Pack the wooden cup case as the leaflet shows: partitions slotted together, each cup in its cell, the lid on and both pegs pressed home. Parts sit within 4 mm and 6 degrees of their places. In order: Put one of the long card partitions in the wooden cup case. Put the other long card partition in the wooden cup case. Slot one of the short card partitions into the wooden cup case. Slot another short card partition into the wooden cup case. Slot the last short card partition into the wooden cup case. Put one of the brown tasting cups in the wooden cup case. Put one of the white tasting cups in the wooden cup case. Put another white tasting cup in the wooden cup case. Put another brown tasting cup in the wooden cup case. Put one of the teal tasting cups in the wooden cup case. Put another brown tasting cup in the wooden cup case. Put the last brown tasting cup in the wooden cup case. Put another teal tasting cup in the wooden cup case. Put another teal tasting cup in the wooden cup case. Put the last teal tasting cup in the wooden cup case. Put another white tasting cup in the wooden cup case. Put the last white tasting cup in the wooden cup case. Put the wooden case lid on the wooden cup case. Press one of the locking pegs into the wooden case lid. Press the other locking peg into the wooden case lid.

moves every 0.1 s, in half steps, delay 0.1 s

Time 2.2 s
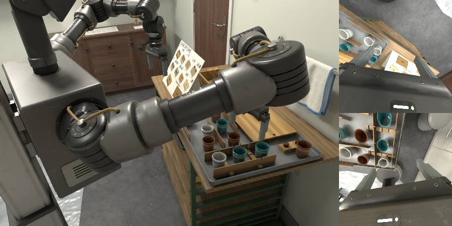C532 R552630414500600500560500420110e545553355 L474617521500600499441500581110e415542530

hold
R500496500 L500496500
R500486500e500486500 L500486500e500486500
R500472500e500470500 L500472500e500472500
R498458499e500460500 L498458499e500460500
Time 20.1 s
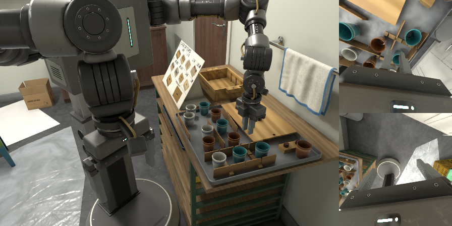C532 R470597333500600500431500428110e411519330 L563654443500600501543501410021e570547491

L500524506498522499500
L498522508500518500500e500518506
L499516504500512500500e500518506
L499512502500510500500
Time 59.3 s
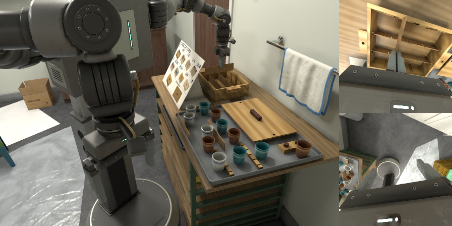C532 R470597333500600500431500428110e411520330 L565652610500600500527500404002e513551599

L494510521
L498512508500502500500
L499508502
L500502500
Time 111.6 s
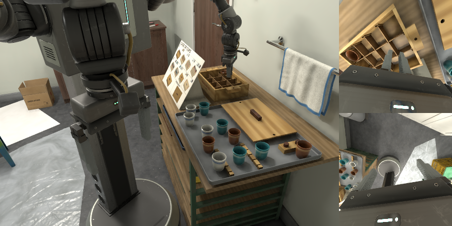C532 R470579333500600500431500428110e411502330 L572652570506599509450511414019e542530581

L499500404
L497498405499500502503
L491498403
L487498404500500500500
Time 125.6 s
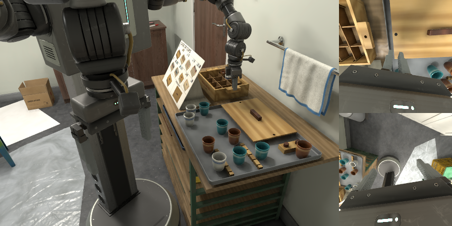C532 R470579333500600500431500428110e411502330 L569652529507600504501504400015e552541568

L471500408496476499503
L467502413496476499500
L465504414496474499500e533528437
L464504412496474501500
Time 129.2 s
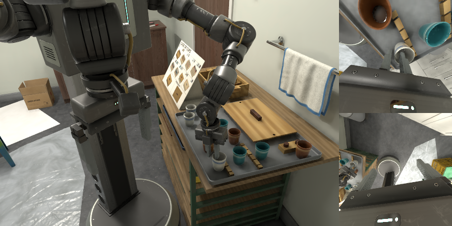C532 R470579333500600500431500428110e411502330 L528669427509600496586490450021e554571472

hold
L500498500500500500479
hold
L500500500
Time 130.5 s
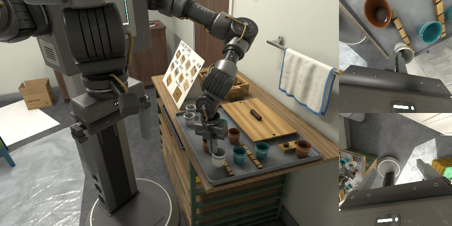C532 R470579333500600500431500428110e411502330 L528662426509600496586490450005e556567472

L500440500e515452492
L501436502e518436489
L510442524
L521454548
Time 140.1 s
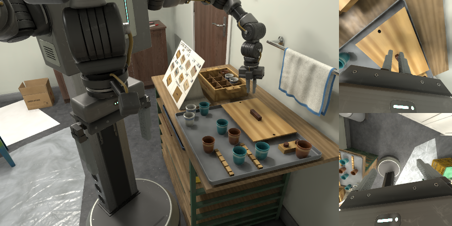C532 R470579333500600500431500428110e411501330 L589653520508600496586491450021e556544563

L523500407
L525500407
L527502410
L526504414500500500503
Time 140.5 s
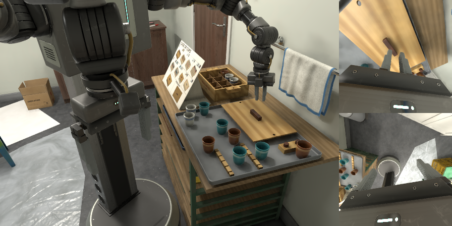C532 R470579333500600500431500427110e411502330 L594653500508600496586491450021e563549547

L526502414
L523502415
L524502419501500498497
L525500422
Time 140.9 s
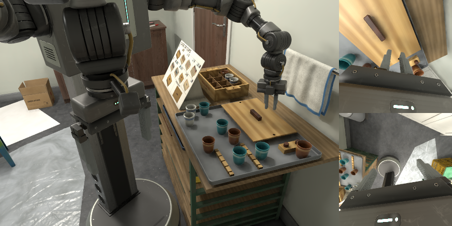C532 R470579333500600500431500428110e411502330 L600653481508600496586491450024e568553530

L524500426
L521502429e502504421
L520502431e499502420
L519500435
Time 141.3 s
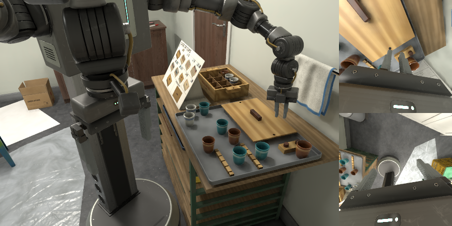C532 R470579333500600500431500428110e411502330 L605654465508600496586491450021e569556513

L518500441
L519500443500500500504
L520502447
L517504449
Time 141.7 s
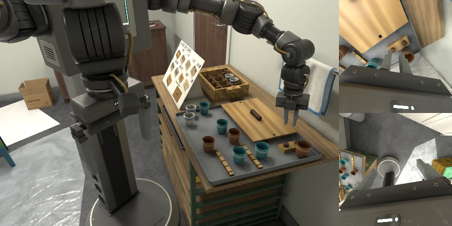C532 R470579333500600500431500428110e411501330 L609654451508600496586491450021e567557495

L514508452500500500497
L511514457
L507524469
L508528479499500496500
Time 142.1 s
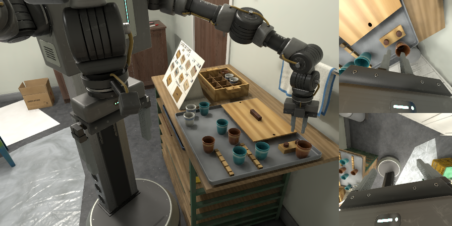C532 R470579333500600500431500428110e411501330 L612656441507600496586491450022e559561474

L508528488
L504532499
L501534502
L501530502500500500500
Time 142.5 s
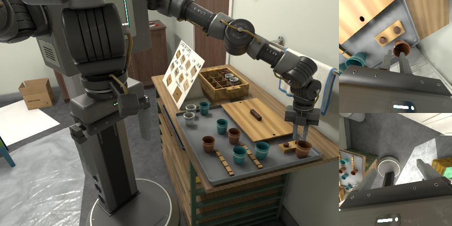C532 R470579333500600500431500428110e411501330 L613662438509600495586490450022e552568466

L500524500
L498520499
L498514499
L498512501
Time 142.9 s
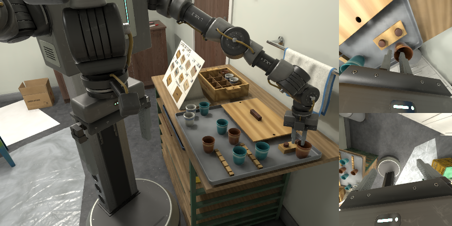C532 R470579333500600500431500428110e411501330 L613668438509600496586490450022e550573467

hold
hold
L500500500
hold
hold
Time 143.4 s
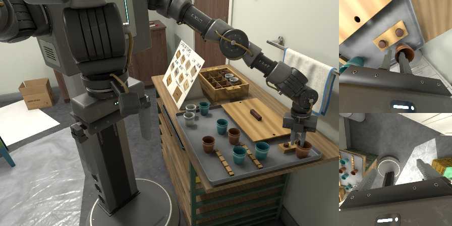C532 R470579333500600500431500428110e411501330 L613669438509600495586490450022e550574467

hold
L500500500500500500478
hold
hold
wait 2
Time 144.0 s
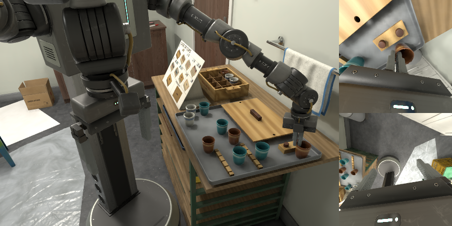C532 R470579333500600500431500428110e411501330 L613669438509600496586490450005e550574467

hold
hold
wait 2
L502490501e510484503
L504480501e518470503
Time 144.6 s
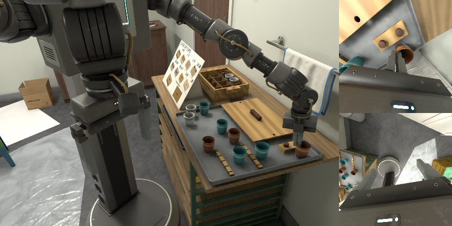C532 R470579333500600500431500428110e411501330 L613669438509600496586490450005e550574467

L504470501e525458505
L501464498
L498452499
L496444499
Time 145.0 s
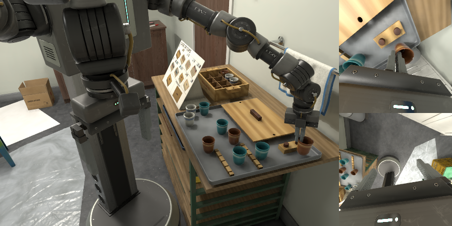C532 R470579333500600500431500428110e411501330 L613663438509599495586490450005e555566469

L499436498
L499436504
L493442525
L485456550
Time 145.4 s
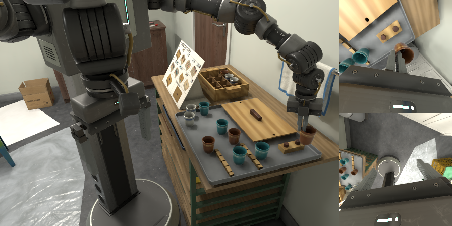C532 R470579333500600500431500428110e411501330 L613649439509599495586490449005e563551476

L479472571
L473486586
L471496591
L471500591
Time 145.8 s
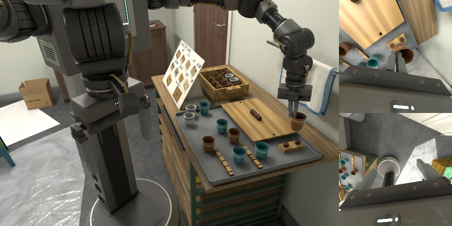C532 R470579333500600500431500427110e411501330 L607644457509599495586490449005e571540502

L471502591
L471500590
L471498591
L471498591
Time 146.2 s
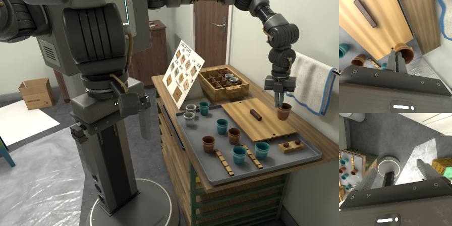C532 R470579333500600500431500428110e411501330 L602644475509599495586490450005e572538519

L471498591
L471498590
L474500588
L476500587
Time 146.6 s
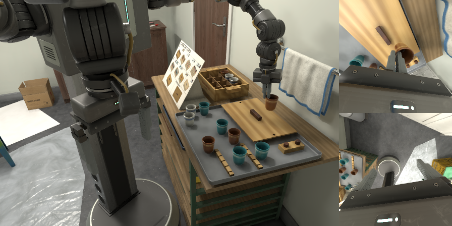C532 R470579333500600500431500428110e411501330 L596644494509599495586490450005e568537539

L476502589
L478500594
L480500594
L483498593
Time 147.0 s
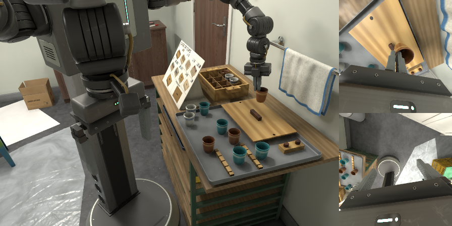C532 R470579333500600500431500428110e411501330 L591644517509599495586490449005e558536560

L485498592
L487498592
L487498592
L490498591
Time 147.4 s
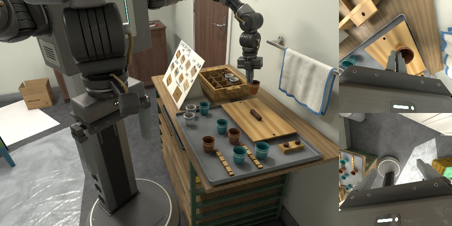C532 R470579333500600500431500428110e411501330 L588644534509600495586490449005e550536571

L491500587
L493500581
L491498579
L489498574
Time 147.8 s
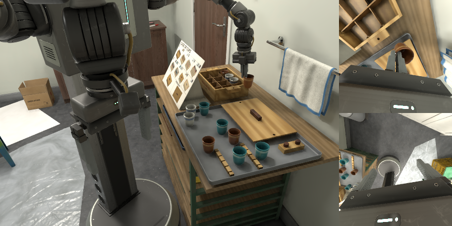C532 R470579333500600500431500428110e411501330 L586644553509600495586490449005e541535581

L489500572
L490500570
L493500565e473502519
L494502563
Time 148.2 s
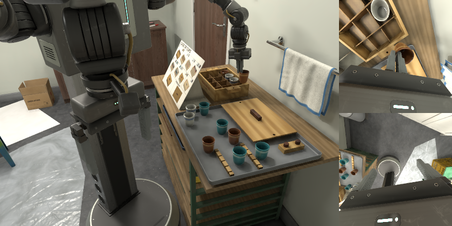C532 R470579333500600500431500428110e411501330 L584644568509600495586490449005e535533587

L494508555
L493516546
L496530526
L499540510e530502477
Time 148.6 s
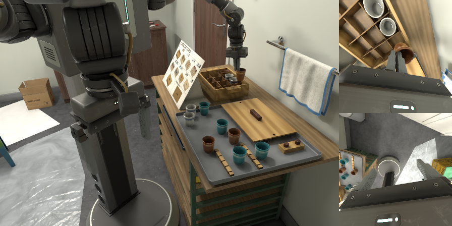C532 R470579333500600500431500427110e411502330 L583647580509600495586490450005e532534589

L499542502e535502473
L498538499e533504472
L498534501
L498532501
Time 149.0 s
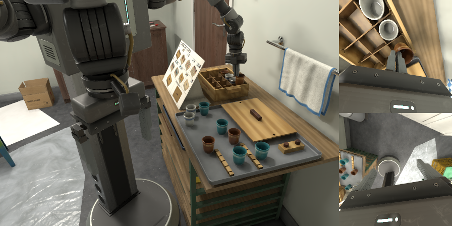C532 R470579333500600500431500428110e411501330 L583656580509600495586490449004e539535583

L498528499
L501524498
L502522499e515514484
L500518500e510514488
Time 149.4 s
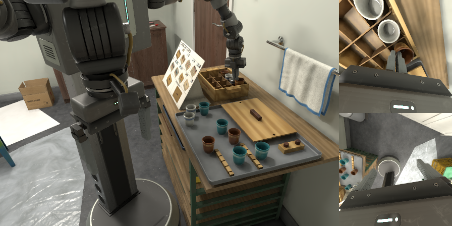C532 R470579333500600500431500428110e411501330 L582662580509600495586490450005e544537578

L498514499e507512492
L498510501e506508493
Le503506497
hold
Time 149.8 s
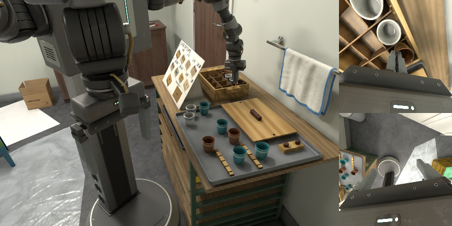C532 R470579333500600500431500427110e411502330 L582665580509600496586490450005e546540576

hold
hold
L501502498
L501504498
L500506500
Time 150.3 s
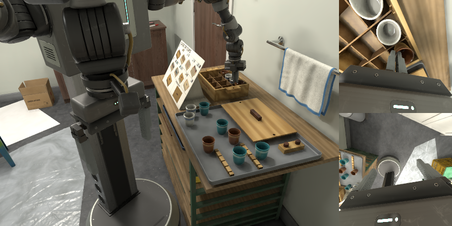C532 R470579333500600500431500428110e411502330 L582666580509600495586490450005e546540575

L500506500
L500504500
L500504500
L500504500
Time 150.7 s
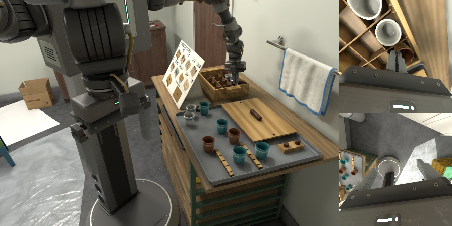C532 R470579333500600500431500428110e411502330 L583667580509600495586490450005e547541574

L500504500
Le497504503
hold
hold
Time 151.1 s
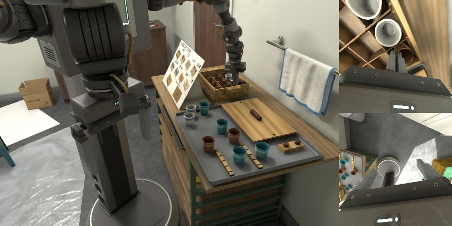C532 R470579333500600500431500428110e411502330 L583668580509600495586490449005e548542574

hold
hold
L500500500500500500514
L500500500500500500510
hold
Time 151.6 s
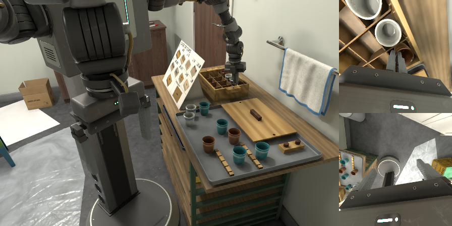C532 R470579333500600500431500428110e411502330 L583668580509600495586490450007e548542574

hold
hold
hold
L498490499
L498480499
